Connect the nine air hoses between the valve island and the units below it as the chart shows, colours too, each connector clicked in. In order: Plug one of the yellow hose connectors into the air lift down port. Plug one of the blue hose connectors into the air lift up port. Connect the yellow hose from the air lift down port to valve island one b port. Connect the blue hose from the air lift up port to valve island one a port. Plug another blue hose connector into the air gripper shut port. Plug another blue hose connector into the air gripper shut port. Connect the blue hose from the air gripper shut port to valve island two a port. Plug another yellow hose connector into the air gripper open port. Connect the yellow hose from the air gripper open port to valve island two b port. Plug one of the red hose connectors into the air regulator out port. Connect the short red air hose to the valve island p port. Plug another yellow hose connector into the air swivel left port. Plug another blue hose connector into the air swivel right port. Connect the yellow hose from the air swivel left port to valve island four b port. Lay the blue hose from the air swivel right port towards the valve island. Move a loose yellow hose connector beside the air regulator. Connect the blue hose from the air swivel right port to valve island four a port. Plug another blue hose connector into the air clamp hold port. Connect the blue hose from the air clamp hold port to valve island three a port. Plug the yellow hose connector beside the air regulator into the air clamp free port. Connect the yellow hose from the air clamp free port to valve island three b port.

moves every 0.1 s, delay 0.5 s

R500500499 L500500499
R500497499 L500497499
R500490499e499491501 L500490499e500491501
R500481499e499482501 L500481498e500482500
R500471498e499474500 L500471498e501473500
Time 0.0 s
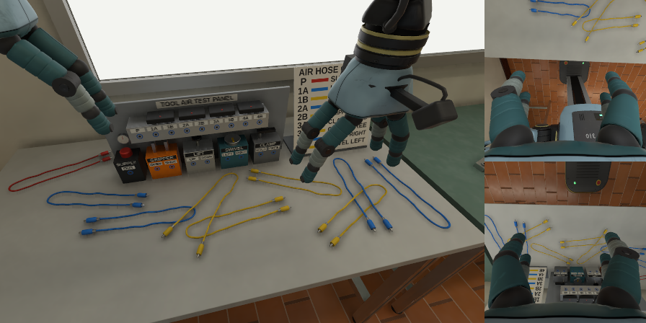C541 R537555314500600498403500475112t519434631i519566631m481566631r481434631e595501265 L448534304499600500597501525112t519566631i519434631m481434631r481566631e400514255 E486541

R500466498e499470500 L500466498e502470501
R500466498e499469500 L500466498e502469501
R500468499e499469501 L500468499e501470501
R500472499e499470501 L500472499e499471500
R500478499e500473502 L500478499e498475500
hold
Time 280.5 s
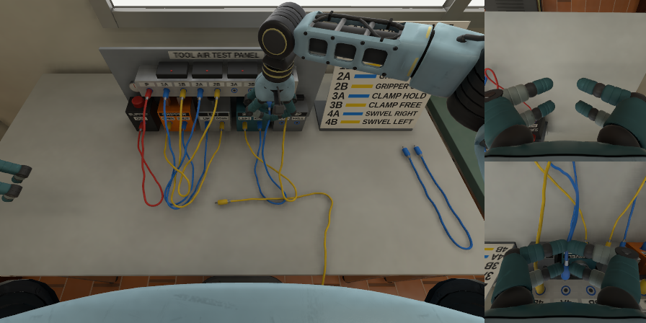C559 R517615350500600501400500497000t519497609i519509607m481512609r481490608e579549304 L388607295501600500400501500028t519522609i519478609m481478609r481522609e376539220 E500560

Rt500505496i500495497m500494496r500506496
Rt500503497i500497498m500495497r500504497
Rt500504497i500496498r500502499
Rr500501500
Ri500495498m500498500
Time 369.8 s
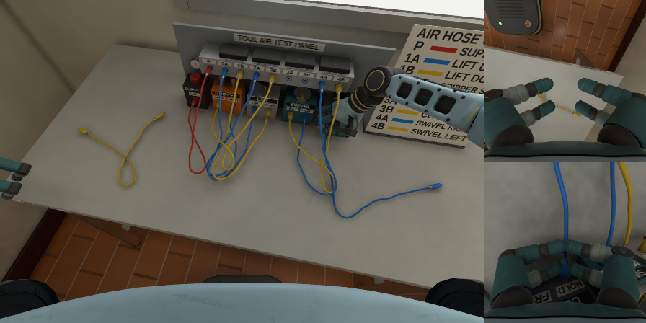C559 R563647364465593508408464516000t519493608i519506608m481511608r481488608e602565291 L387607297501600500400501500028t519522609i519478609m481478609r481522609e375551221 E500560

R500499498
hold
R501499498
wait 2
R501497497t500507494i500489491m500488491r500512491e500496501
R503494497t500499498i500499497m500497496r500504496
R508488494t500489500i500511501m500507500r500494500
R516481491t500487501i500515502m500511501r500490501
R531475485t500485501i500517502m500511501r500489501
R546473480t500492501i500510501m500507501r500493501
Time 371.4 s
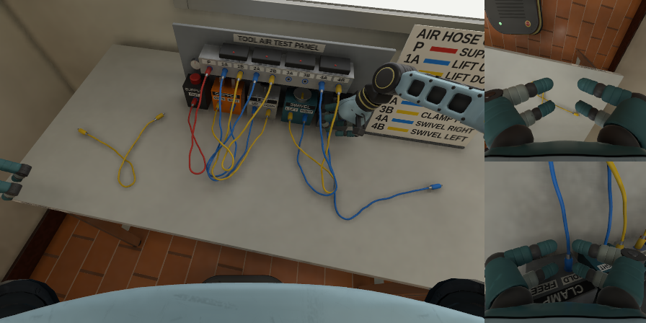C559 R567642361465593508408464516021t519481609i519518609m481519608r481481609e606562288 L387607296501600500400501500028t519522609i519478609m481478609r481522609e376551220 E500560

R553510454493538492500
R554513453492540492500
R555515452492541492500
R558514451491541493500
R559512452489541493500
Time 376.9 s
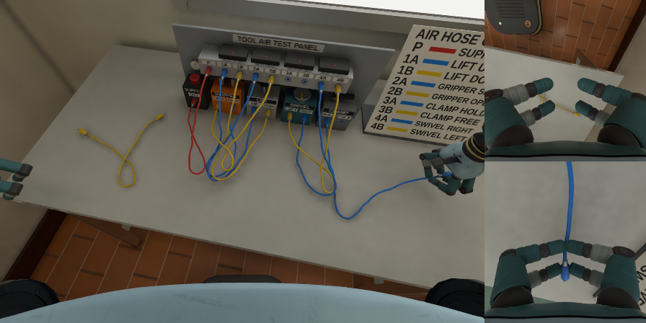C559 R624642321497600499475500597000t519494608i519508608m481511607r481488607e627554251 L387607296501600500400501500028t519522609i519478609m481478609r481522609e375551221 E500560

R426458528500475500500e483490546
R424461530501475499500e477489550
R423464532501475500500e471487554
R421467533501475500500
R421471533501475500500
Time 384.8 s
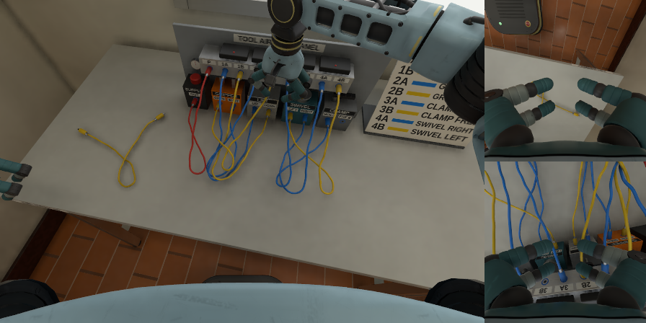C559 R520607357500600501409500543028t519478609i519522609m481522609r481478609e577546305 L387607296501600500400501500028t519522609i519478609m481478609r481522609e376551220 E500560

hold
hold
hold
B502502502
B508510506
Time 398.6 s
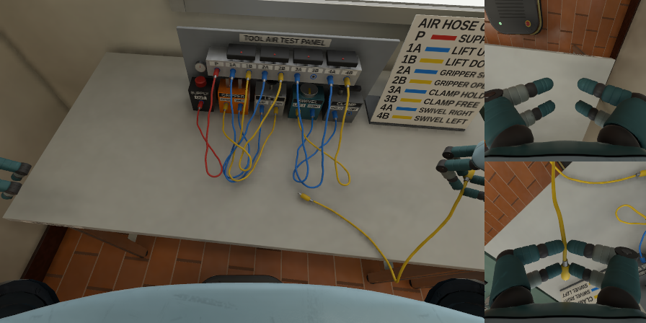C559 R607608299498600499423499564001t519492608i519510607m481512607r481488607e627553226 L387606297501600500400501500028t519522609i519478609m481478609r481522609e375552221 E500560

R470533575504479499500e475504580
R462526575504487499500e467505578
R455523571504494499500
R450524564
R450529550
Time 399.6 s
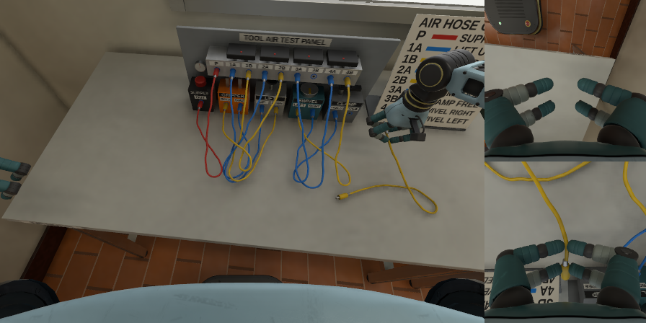C559 R595633348500600499401500510001t519492608i519509607m481512607r481488607e616553278 L387606296501600500400501500028t519522609i519478609m481478609r481522609e375552220 E500560

R499506509
R501502508
hold
R501500502
hold
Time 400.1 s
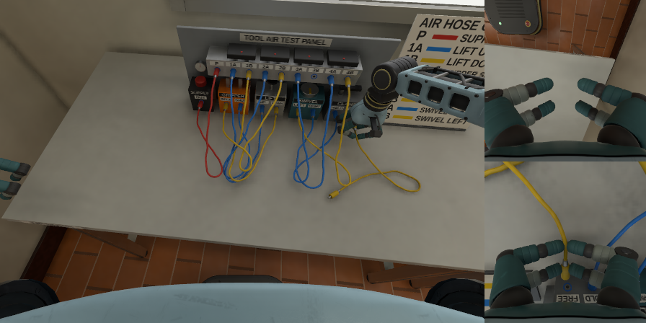C559 R583646358500600500401500510001t519492608i519509607m481512607r481488607e604560290 L387606296501600500400501500028t519522609i519478609m481478609r481522609e375552220 E500560

hold
hold
hold
hold
R499499500
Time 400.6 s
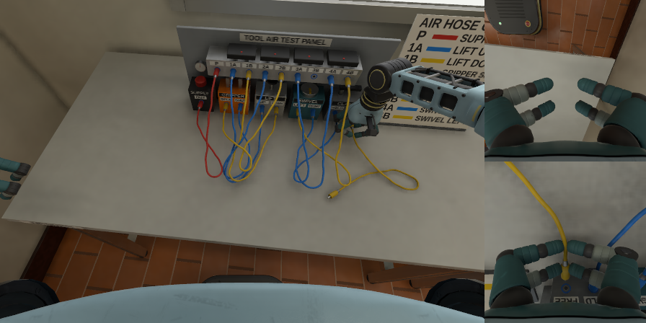C559 R583647361500600501400500510001t519492608i519509607m481512607r481488607e602562292 L387606296501600500400501500028t519522609i519478609m481478609r481522609e375552220 E500560

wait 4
R501498503
R501497507
R501498511
R502499512
R502499513
R502499513
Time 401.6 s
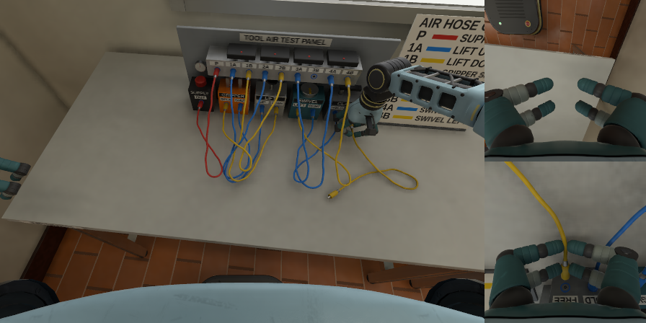C559 R583647361500600501400500510001t519492608i519509607m481512607r481488607e601562292 L387606296501600500400501500028t519522609i519478609m481478609r481522609e375552220 E500560

R502499513
R502499512
R502500511
R501501509
R501500507
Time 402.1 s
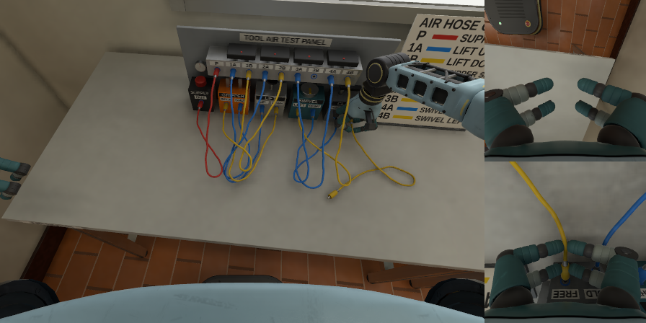C559 R583647365500600500400500510001t519492608i519509607m481511607r481488607e598563294 L387606296501600500400501500028t519522609i519478609m481478609r481522609e375552220 E500560

R501498505
R500498502
R500499499
R500499497
R499499496m500488491
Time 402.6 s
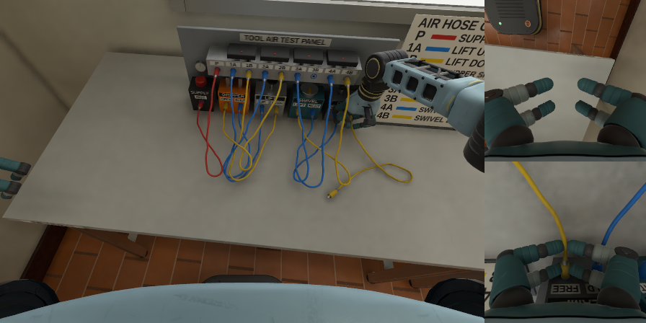C559 R584647369500600501400500510001t519492608i519509607m481511607r481488607e593565298 L387606297501600500400501500028t519522609i519478609m481478609r481522609e375552222 E500560

R499499496e502495500
hold
hold
hold
hold
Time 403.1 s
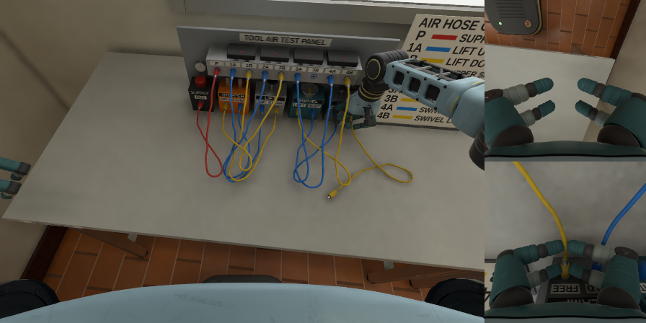C559 R583647368500600501400500510001t519492608i519509607m481511607r481488607e594564297 L387606297501600500400501500028t519522609i519478609m481478609r481522609e375552221 E500560

hold
R500497497t500507495i500489492m500490493r500511492
R501494496t500499498i500497497m500498497r500503497
R502485494t500490501i500508501m500507501r500493501
R506476491t500487502i500512502m500510502r500490502
R518468485t500486502i500514502m500511502r500489502
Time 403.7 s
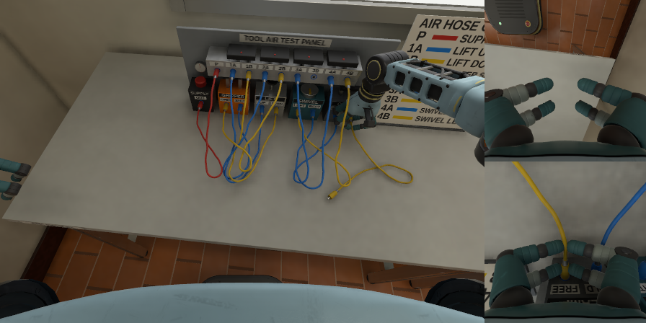C559 R583647367500600501401500510001t519492608i519509607m481511607r481488607e595563296 L387606296501600500400501500028t519522609i519478609m481478609r481522609e375552220 E500560

R531465480500498500500t500493501i500509502m500507502r500493502
R534468472500492500500i500504501
R529472467499484500500i500501500
R516477461499474500500t500501500
R505482458499466500500
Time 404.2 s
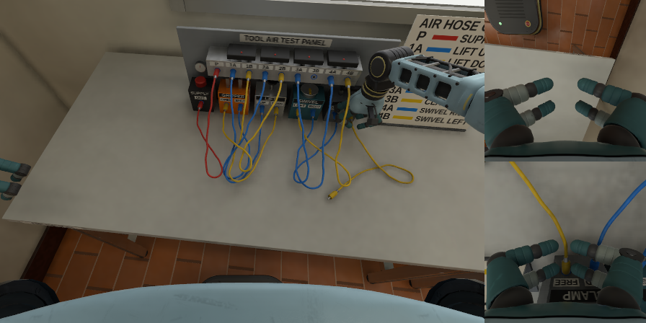C559 R584643366500600501400500510018t519482609i519516608m481517608r481482608e597561295 L387606296501600500400501500028t519522609i519478609m481478609r481522609e376552220 E500560

R495486457499461500500e525490469
R490491457498458500500e520493472
R485493458498457500500e517494474
R482495458498456500500e514497477
R479495459499456500500e512498479
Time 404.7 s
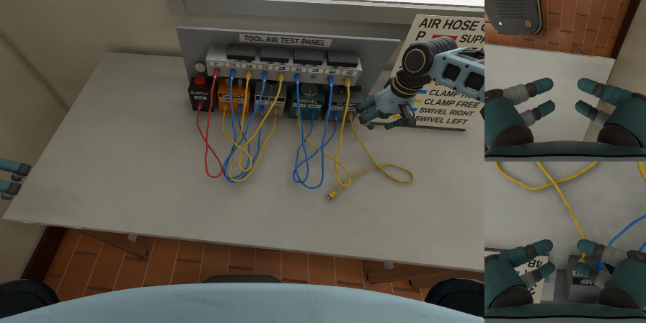C559 R594632355500600501400500493028t519478609i519522609m481522609r481478609e611555284 L387606296501600500400501500028t519522609i519478609m481478609r481522609e375552220 E500560

R476495460499456500500e510497482
R472496460499456500500
R468496461498457500500
R464498462498456500500
R462500464499456500500
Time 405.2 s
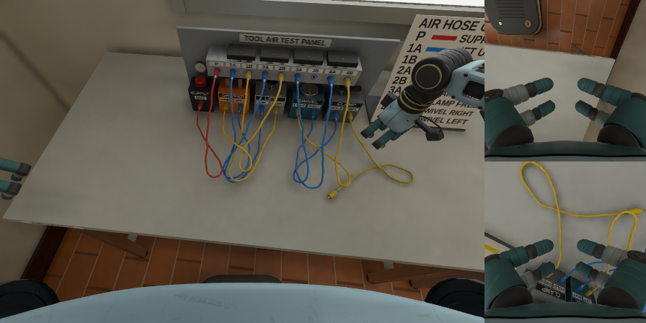C559 R590628340501600501419501442028t519478609i519522609m481522609r481478609e619552273 L387606296501600500400501500028t519522609i519478609m481478609r481522609e375552221 E500560

R460502465499456500500
R460503466499457500500
R461505469499457500500
R464508472500457500500
R470514477500458500500e492502515
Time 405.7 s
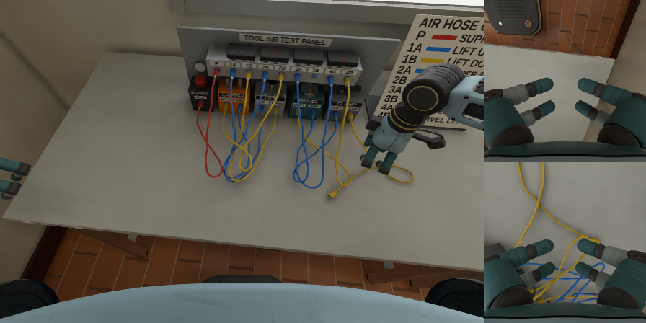C559 R579627326501600500463500407028t519478609i519522609m481522609r481478609e623551267 L387606296501600500400501500028t519522609i519478609m481478609r481522609e375552221 E500560

R477520481500459499500
R487528487500463499500
R495535492500468499500
R500539496500477500500
R501539497500486500500
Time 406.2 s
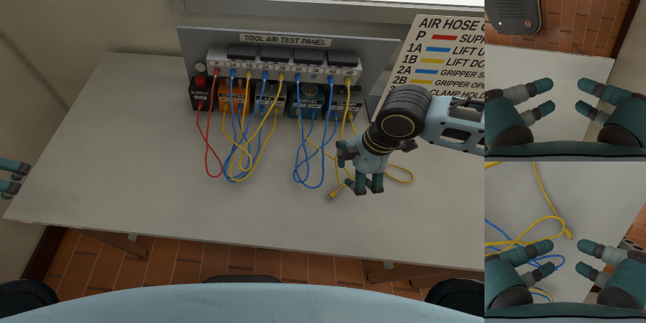C559 R564629315502600500520500402028t519478609i519522609m481522609r481478609e622552269 L387606296501600500400501500028t519522609i519478609m481478609r481522609e375552221 E500560

R501529498
R500517498501497500500
hold
hold
R501500499
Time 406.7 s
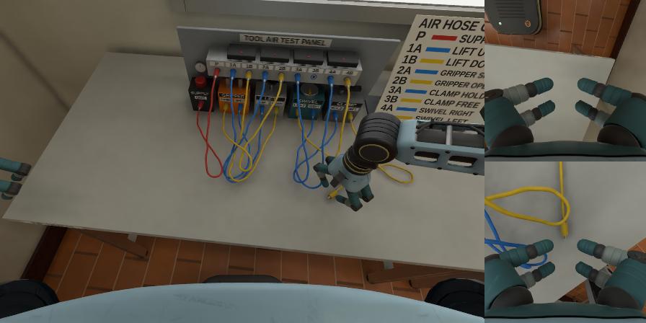C559 R560641311503600501560499420028t519478609i519522609m481522609r481478609e619555274 L387606296501600500400501500028t519522609i519478609m481478609r481522609e375552221 E500560

hold
R501501499t500505500i500495500m500495500r500505500
R499511499
R498521498500499501500t500505500i500495500m500495500r500505500
R499527498t500505500i500495500m500495500r500505500
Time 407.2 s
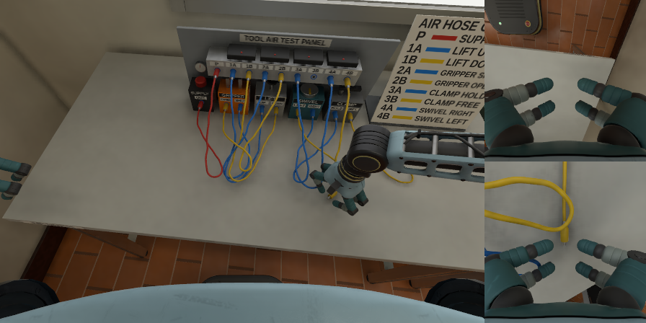C559 R560646311503600502563499422028t519478609i519522609m481522609r481478609e618557275 L387606296501600500400501500028t519522609i519478609m481478609r481522609e375552221 E500560

R500527498t500505500i500495500m500495500r500505500
R501523498t500505500i500495500m500495500r500505500
R501517499t500505500i500495500m500495500r500505500
R501512499t500505500i500495500m500495500r500505500
R501509499t500499500i500501500m500495500r500505500
Rt500499500m500495500r500505500
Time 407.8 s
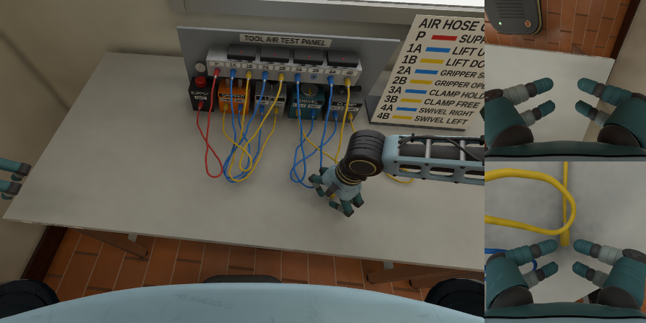C559 R560651311503600501563499423017t519484609i519517609m481517609r481483609e616559277 L387606296501600500400501500028t519522609i519478609m481478609r481522609e375552221 E500560

Rm500496500r500504500
R501506498m500496501r500504501
R501504496500501500500i500501501
R498503490500503500500m500497502r500503502
R494503482500505500500t500499501m500496501r500504501
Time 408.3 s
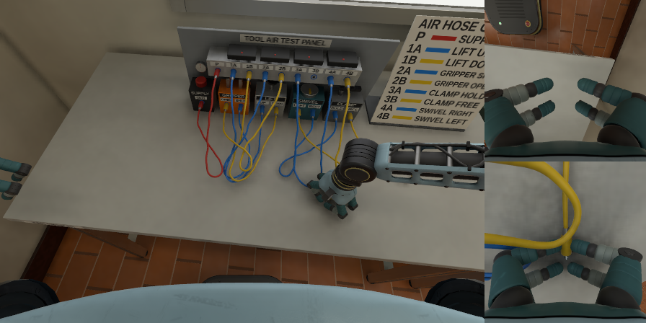C559 R560657311503600502564500423009t519489609i519514609m481510608r481490608e616562278 L387607297501600500400501500028t519522609i519478609m481478609r481522609e376552221 E500560

R490503473499508500500i500501501e499503500
R487503467500510500500t500501500i500499500m500499500r500501500
R487504467500510499500t500503498i500495498m500496497r500504497
R487505470500509499500t500505496i500492495m500493494r500508494
R491505478t500506497i500491495m500492494r500509494
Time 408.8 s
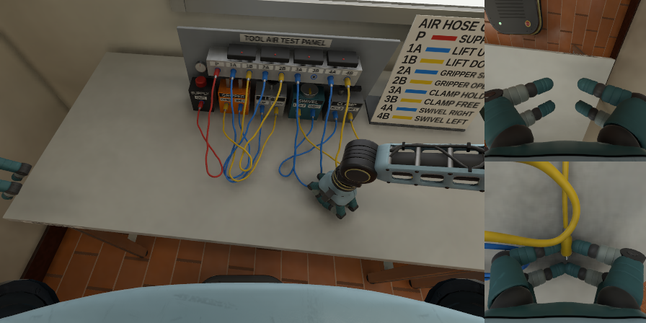C559 R559657310502600502562500422011t519488608i519515608m481505608r481494608e616562278 L387607297501600500400501500028t519522609i519478609m481478609r481522609e375552221 E500560

R494505485t500505497
R498505491
hold
hold
hold
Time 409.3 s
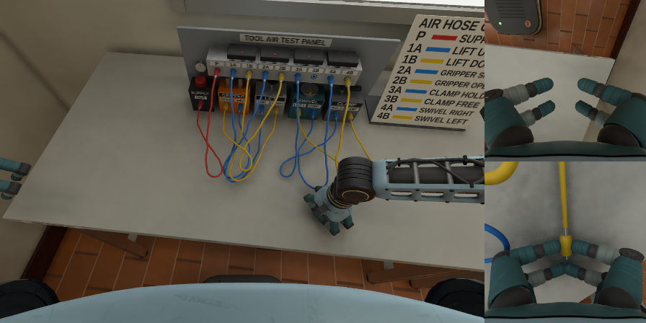C559 R555657300503600502553500415009t519489607i519514607m481505607r481494607e616563277 L387606297501600500400501500028t519522609i519478609m481478609r481522609e375552221 E500560

R501505496500501500500
hold
hold
R501503497t500503499i500496498m500495498r500505498
R501500497t500501500i500499500m500499500r500501500
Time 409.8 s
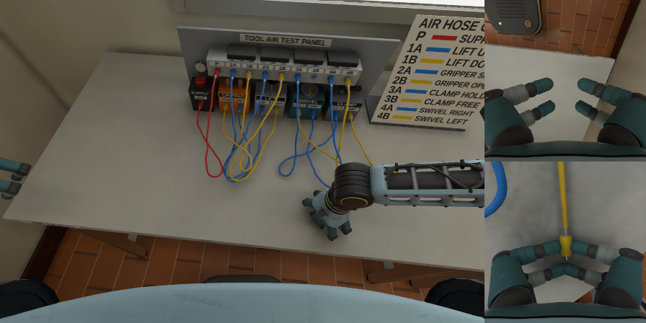C559 R554657297503600502552500414008t519489607i519513607m481505607r481494607e616563277 L387606296501600500400501500028t519522609i519478609m481478609r481522609e375552221 E500560

R500492496t500498500i500502500m500502500r500498500
R500482496t500496500i500504500m500504500r500496500
R502469498t500492500i500508500m500511500r500489500
R505461501t500489501i500510501m500514501r500487501
R512465505t500493501i500506501m500513501
R519474508t500497501i500502501r500493501
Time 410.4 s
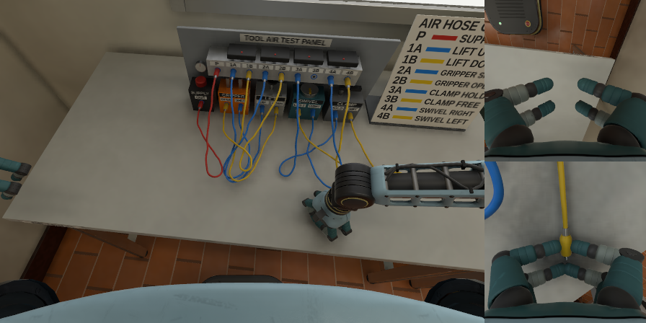C559 R554657297502600502551500414009t519489608i519514607m481505607r481494607e616563277 L387606296501600500400501500028t519522609i519478609m481478609r481522609e375552221 E500560

R525485511
R526494513
R522506512
R515513509
R508514505
